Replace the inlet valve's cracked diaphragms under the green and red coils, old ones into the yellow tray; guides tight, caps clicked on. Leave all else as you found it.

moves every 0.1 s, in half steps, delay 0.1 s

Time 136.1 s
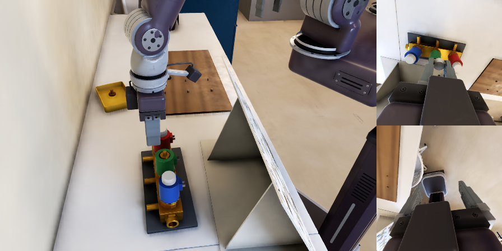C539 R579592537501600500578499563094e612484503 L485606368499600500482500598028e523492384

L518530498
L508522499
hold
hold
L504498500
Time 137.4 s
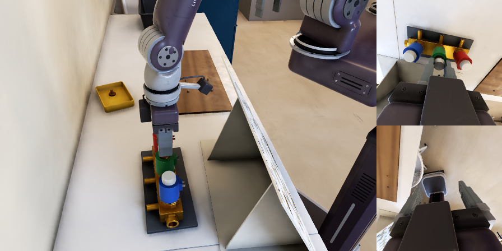C539 R579592537501600500578499563094e612484503 L488612367500600500482500598028e522495383

L502510498
L502510498
L502510500
L502510500
L502506500
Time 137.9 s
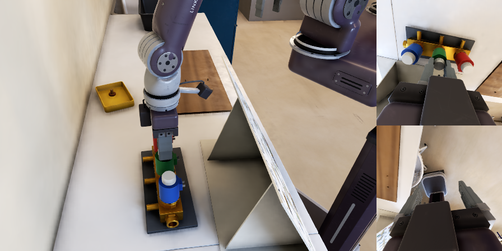C539 R579592537501600500578499563094e612484503 L488615367500600500483500598028e520497382

L502502500
L502502500
hold
hold
L502498500
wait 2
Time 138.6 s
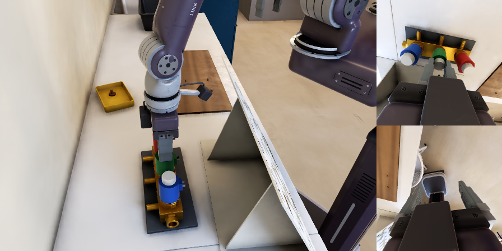C539 R579592537501600500578499563094e612484503 L488615367500600500483500598028e520498382

hold
L502498500500500500514
hold
hold
hold
L502494500
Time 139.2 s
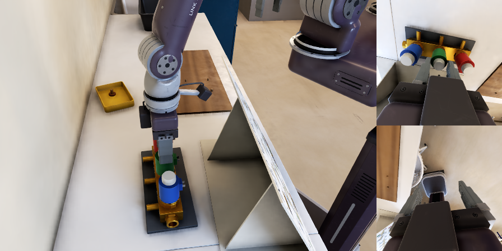C539 R579592537501600500578499563094e612484503 L488615367500600500483500598042e520498382

L502482500
L502472504
L501470512
L499478530
L496486554
